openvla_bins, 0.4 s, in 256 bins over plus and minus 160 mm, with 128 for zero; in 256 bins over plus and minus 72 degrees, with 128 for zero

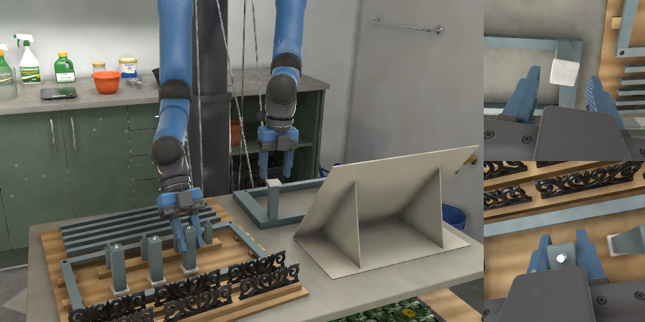R -114 187 1037, 27 94 -22, -89 15 -43, 29. L 87 30 1232, -5 93 36, -97 4 -25, 56. Base. Camera 1492, 2 -93 -37

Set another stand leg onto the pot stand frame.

148 92 131 140 134 115 0 135 110 121 118 106 153 153 128 128 128
